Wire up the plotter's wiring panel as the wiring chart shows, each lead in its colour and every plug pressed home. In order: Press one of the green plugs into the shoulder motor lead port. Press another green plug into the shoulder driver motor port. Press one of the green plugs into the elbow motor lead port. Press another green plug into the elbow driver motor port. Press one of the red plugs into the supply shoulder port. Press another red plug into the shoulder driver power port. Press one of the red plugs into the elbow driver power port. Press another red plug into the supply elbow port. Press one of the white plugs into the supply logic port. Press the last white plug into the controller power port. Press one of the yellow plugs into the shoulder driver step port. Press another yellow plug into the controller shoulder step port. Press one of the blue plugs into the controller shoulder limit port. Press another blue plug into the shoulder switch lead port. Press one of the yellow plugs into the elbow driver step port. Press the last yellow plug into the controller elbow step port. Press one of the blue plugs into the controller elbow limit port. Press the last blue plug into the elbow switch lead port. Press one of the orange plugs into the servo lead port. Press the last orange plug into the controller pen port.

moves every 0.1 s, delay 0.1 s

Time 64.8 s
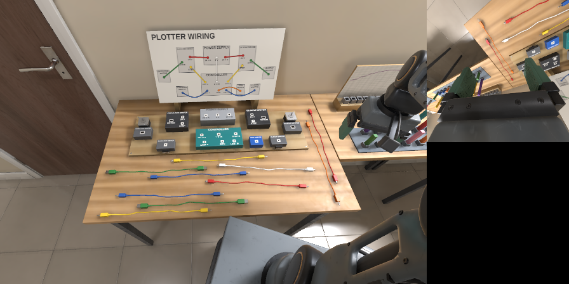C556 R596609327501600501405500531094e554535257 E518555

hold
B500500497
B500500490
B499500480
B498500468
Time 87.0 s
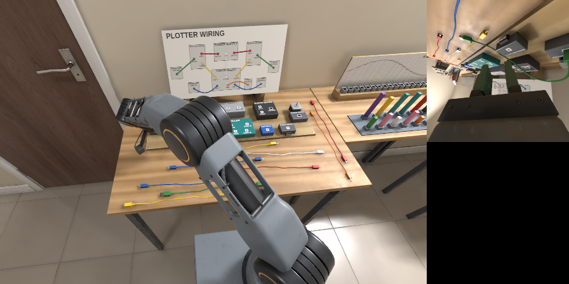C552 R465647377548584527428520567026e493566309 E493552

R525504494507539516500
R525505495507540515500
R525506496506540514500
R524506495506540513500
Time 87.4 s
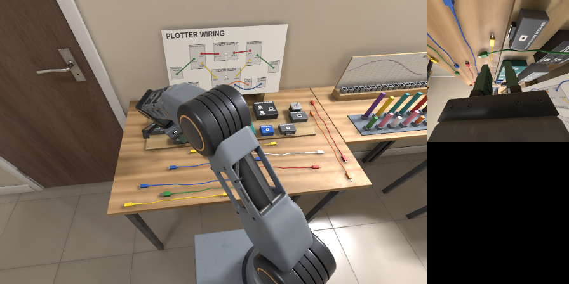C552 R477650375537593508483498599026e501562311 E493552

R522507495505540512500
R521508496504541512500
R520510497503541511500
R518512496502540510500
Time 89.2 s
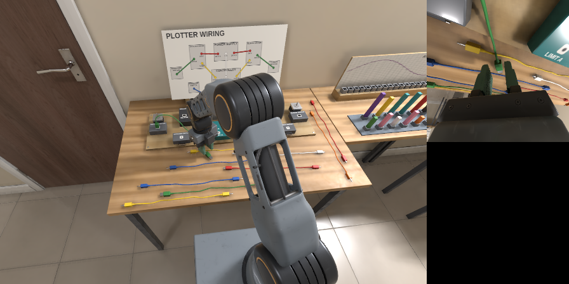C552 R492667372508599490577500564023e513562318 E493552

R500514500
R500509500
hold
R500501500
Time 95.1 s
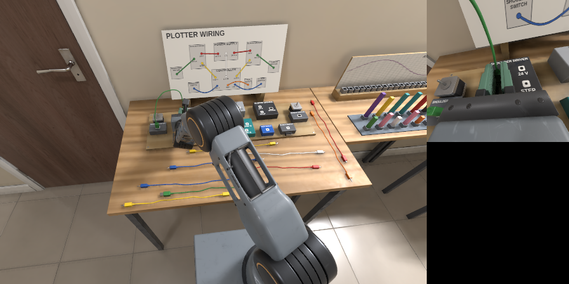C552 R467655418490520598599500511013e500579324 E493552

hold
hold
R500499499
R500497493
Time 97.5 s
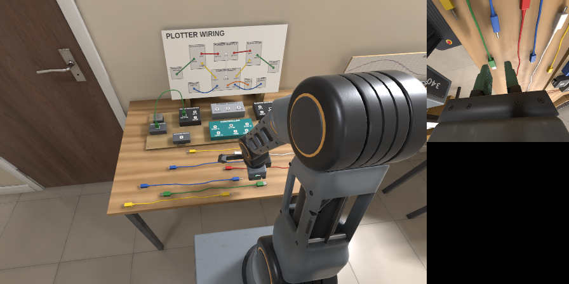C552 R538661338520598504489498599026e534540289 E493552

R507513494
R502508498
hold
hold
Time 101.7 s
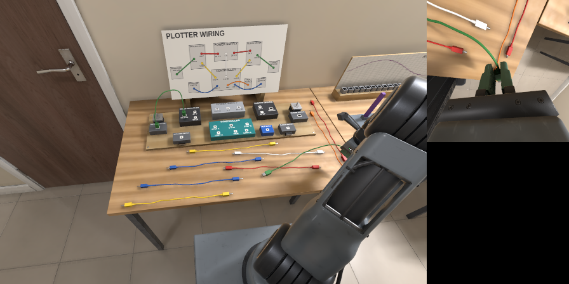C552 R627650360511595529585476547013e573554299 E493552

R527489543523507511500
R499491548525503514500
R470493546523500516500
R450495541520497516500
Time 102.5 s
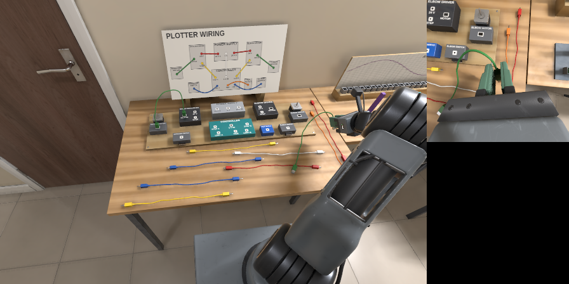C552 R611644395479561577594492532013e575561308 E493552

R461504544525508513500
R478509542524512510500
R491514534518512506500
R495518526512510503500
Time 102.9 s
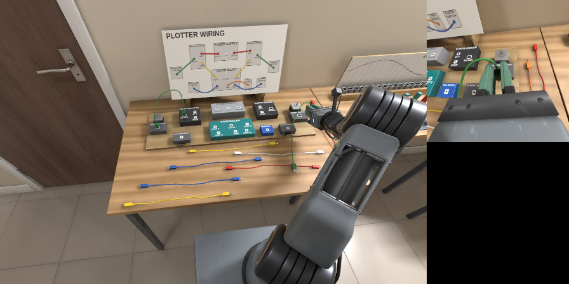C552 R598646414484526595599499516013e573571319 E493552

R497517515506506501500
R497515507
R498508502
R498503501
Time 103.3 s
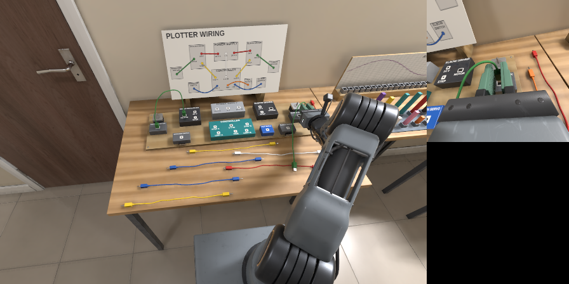C552 R598652418490520597599499511013e573577323 E493552

hold
hold
R499501500
hold
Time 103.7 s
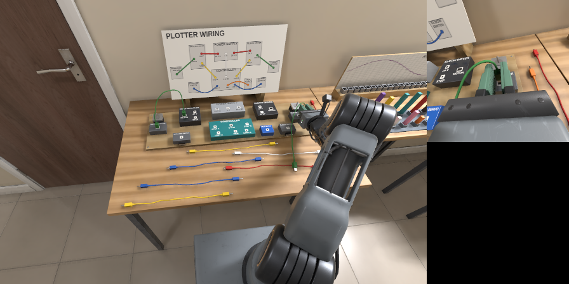C552 R597652418489520597599499511013e573577324 E493552

hold
R499500500
hold
hold
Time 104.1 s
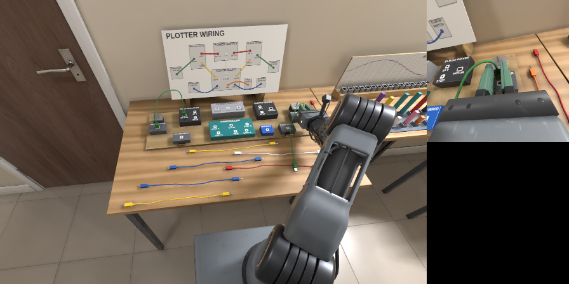C552 R597652418489521597599499511013e573577324 E493552

hold
hold
R500502500
R500504500501500500500
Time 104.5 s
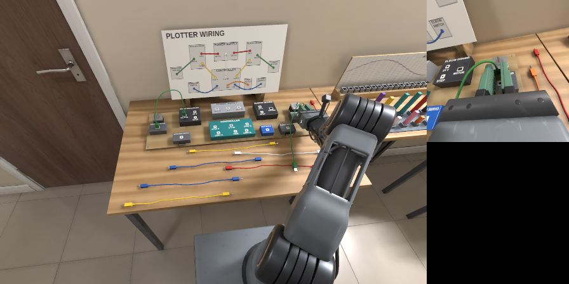C552 R597653418489521597599499511013e573577324 E493552

R500505500
R500505500
R500505500
R500506500
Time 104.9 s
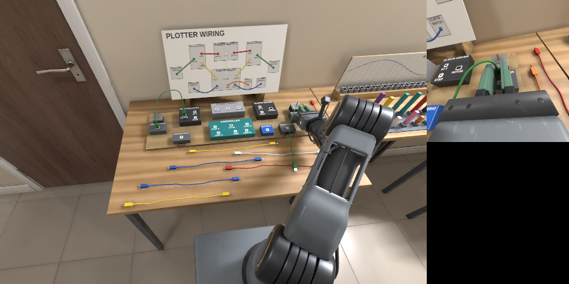C552 R597654418489520597599499511013e574579324 E493552

R500507501
R500508501
R500508501
R500509501
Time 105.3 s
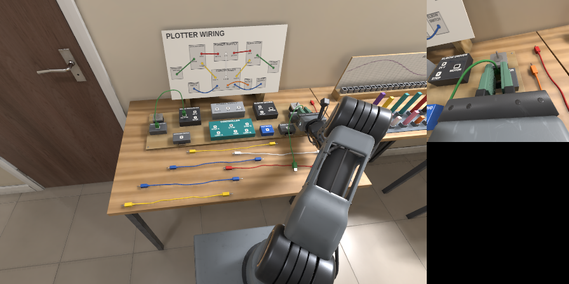C552 R597656418489519598599499511013e574580325 E493552

R500511501498500500500
R500513501497500500500
R499514501
R499513501497501500500
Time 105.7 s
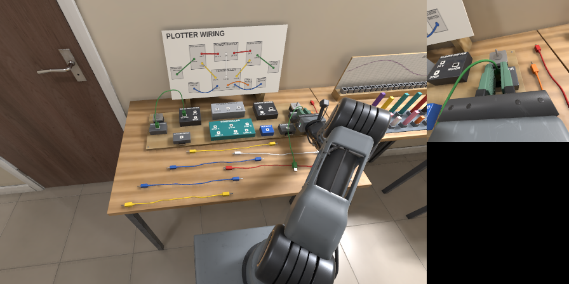C552 R597657419489519598599499511013e575581326 E493552

R499514501496501500500
hold
hold
R499508501498500500500
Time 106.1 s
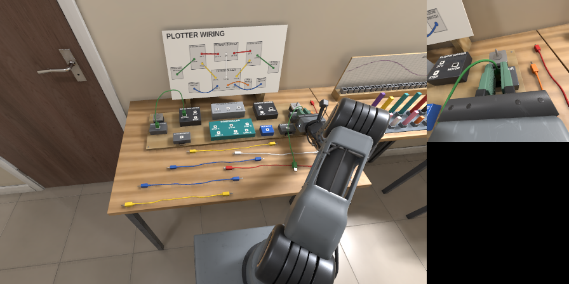C551 R597657419490519598599499511013e575581326 E493552

R499503500499500500513
R500501500500500500500
hold
hold
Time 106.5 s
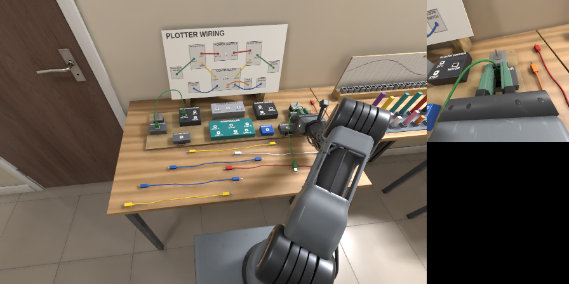C552 R597657418490519598599499511014e574581325 E493552

hold
hold
R499500499
R500499494
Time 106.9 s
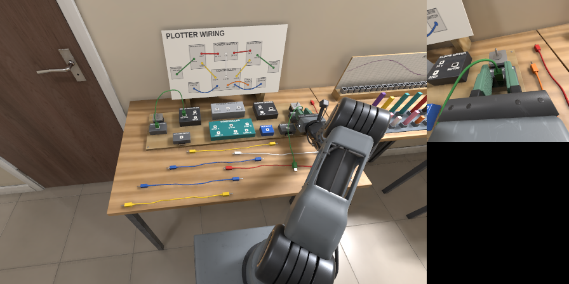C552 R597658418490519598599499511026e574581325 E493552

R501495487
R503488476
R504480466499499500500
R500473462496495503500
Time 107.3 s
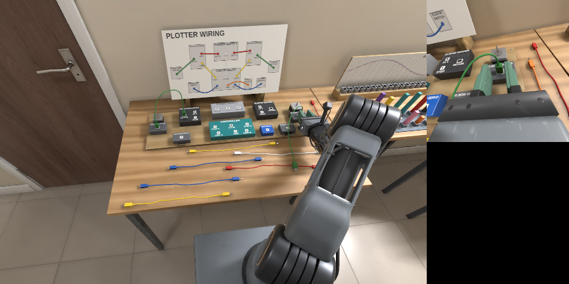C552 R598653408489520597599499511026e575573320 E493552

R494471463492491507500
R488480467483485512500
R485492469474481515500
R484501468468481514500
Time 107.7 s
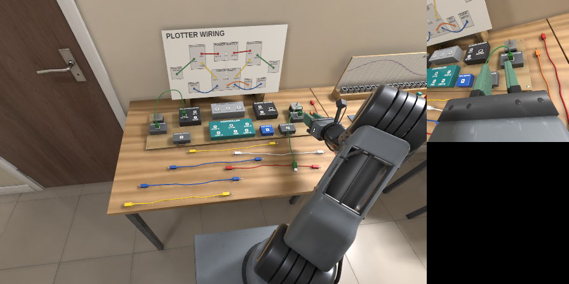C552 R593645392463541583593522530026e574561309 E493552

R483504465464484510500
R482507462461489504500
R482508461459493498500
R483510461460498491500
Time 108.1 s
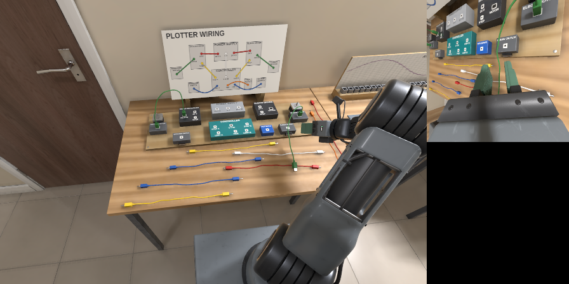C552 R586647378451572549587542526026e570555305 E493552

R486512462462502485500
R489515465467505480500
R491518470473506476500
R493521477482506477500
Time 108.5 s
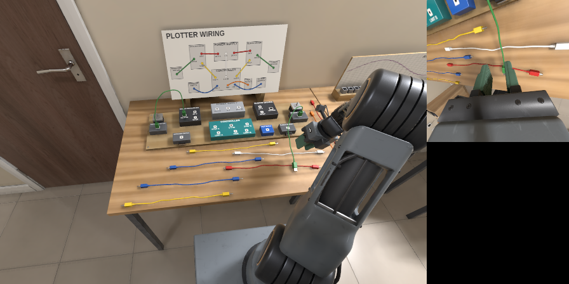C552 R580655363479598508598520501026e560550304 E493552

R496522485490505482500
R498519491495503490500
R499514496498501496500
R499507499
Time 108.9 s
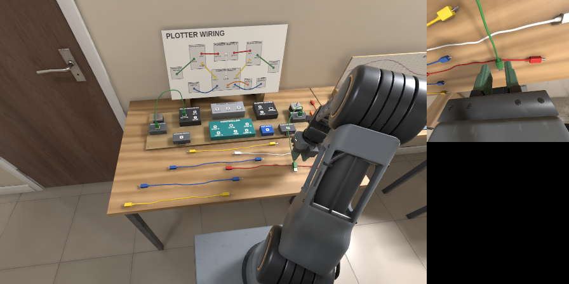C552 R579661359492600502600508496026e557550306 E493552

hold
hold
R500500500
hold
hold
R501500500
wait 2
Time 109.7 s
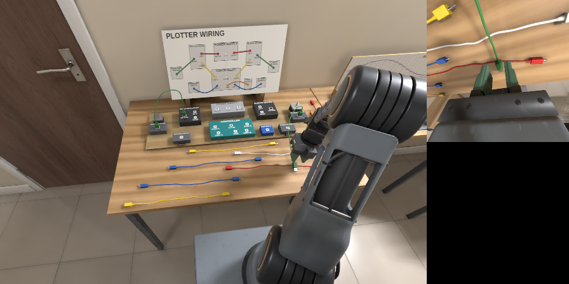C552 R579662359492600502600508496026e557550306 E493552

hold
R499505500501500500497
R499512500502499499500
R499517500
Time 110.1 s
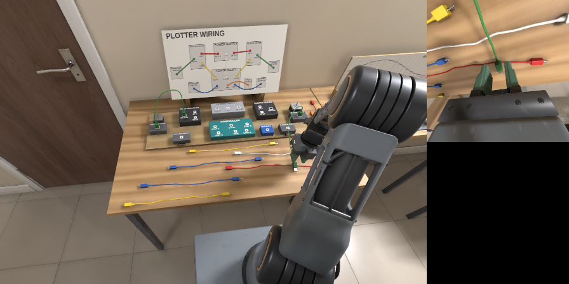C552 R579664359493600503600507497026e557551307 E493552

R499517500501499499500
R499513500501500499500
R499508500
hold
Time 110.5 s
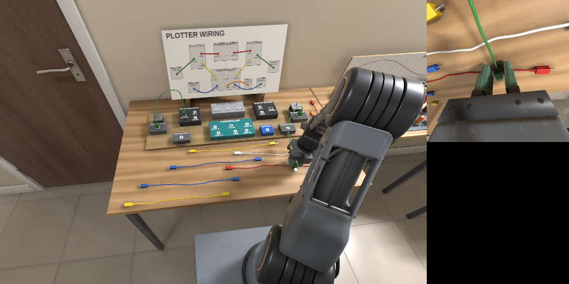C552 R579670359494600504600506497023e558553310 E493552

R500501500
R500500500500500500476
hold
hold
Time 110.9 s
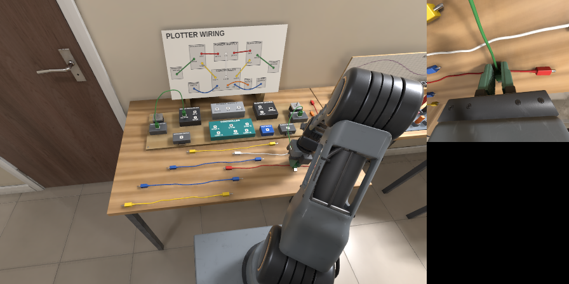C552 R579670359494600504600506497014e558554310 E493552

hold
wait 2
R500494501
R500487503501500501500
R499475510502499504500
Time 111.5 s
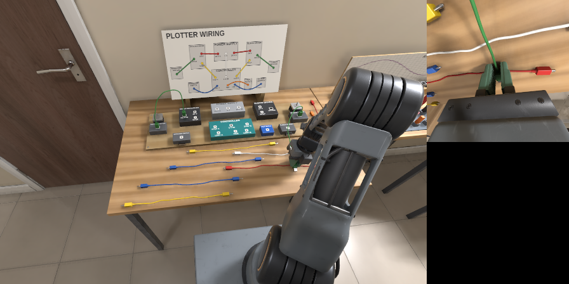C552 R579669360494600505600506497013e558552309 E493552

R497467519504497508500
R492464534508495514500
R487467547513494519500
R485476556518493519500
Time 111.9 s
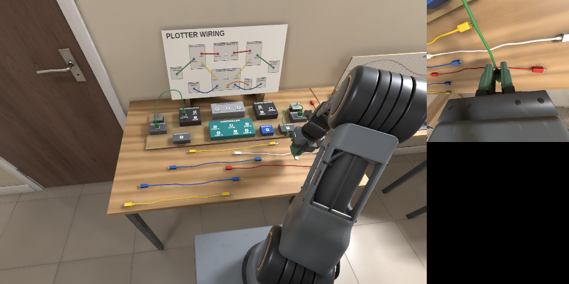C552 R576653373475596515597524505013e558552307 E493552

R484484560522494518500
R485490559525496515500
R486492556528498512500
R489494550529501508500
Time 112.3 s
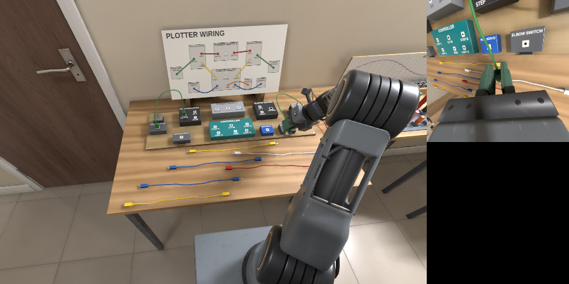C552 R569648397454578542589539524013e561559315 E493552

R491495545530503505500
R493496539530505502500
R496497535529508499500
R498499531527511495500
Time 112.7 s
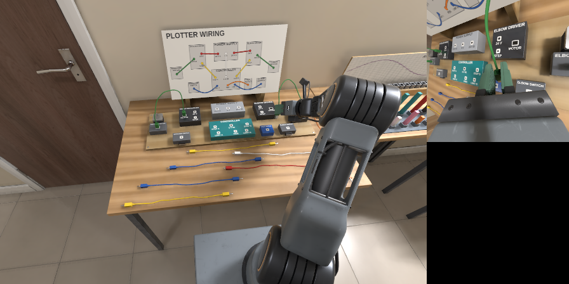C552 R566645413454555570589532534013e562564320 E493552

R500501527525513492500
R501503523522515490500
R502505520519516490500
R501508516514515490500
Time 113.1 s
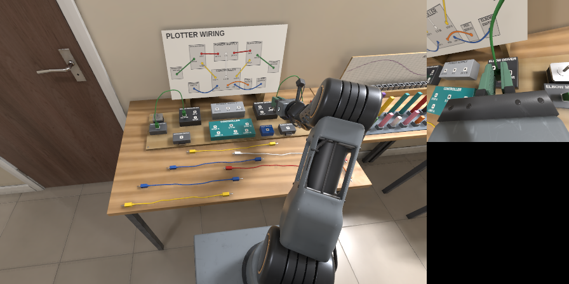C552 R566645424474530592596511524013e558569325 E493552

R501511512509512492500
R500512507504507495500
R500513503
R500508501500500500500
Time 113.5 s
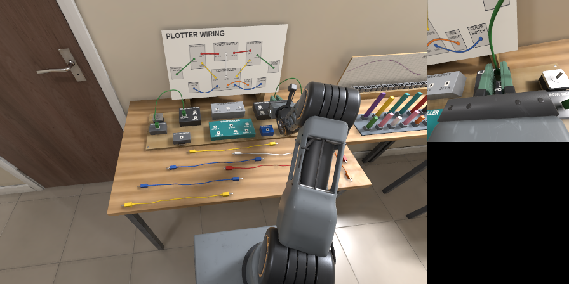C552 R567649429490521597599499511013e556573329 E493552

R500503500
hold
hold
hold
R500502500
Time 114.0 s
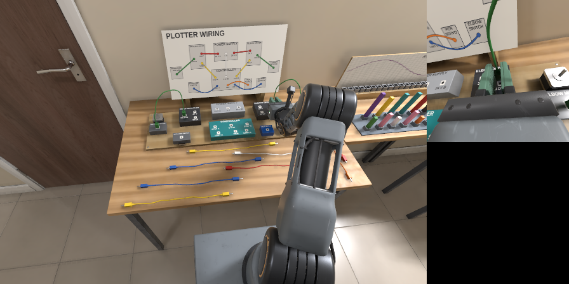C552 R567651429489521597599499511013e556574330 E493552

R500504499
R500506500
R500506500
R500505500
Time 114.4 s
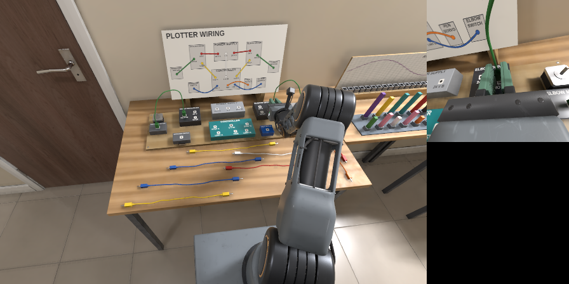C552 R567653429489521597599499511013e556575330 E493552

R500506500
R500507500
R500508500
R500508500
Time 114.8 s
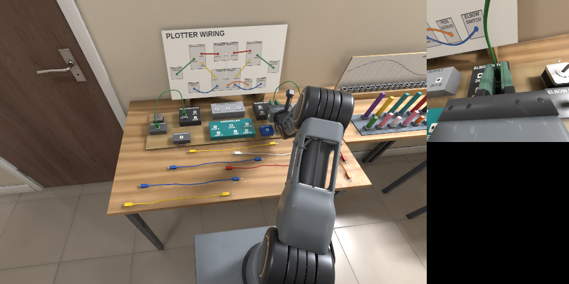C552 R567654429489520597599499511013e557577331 E493552

R500510501
R500511501497500500500
R500513501
R500511501497500500500
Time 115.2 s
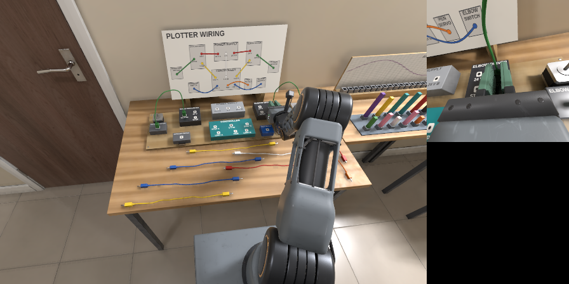C551 R567656429489520597599499511013e557578332 E493552

R500513501
R500514501
hold
hold
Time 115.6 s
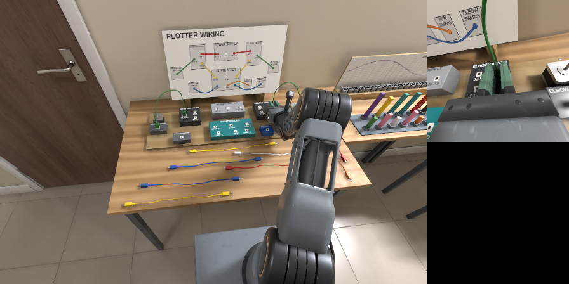C551 R567656429489520597599499511013e557578333 E493552

R500507500498500500500
R500502500499500500513
R500500500500500500500
hold
hold
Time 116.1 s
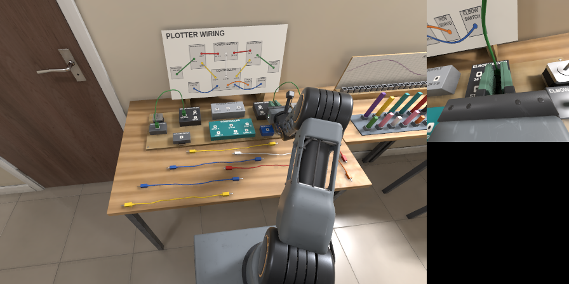C552 R567655429489519597599499512018e557578331 E493552

hold
hold
R500500499500500500497
R501498493
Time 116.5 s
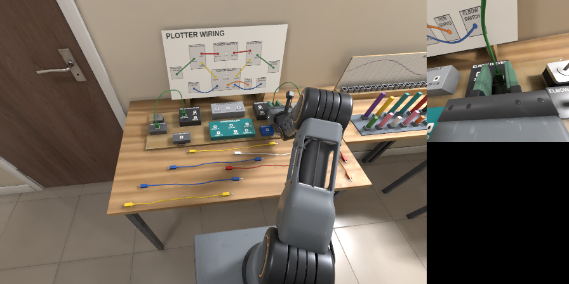C552 R567656428489520597599499512026e557578331 E493552

R502493485
R503481476
R504469468
R505455466499499500500
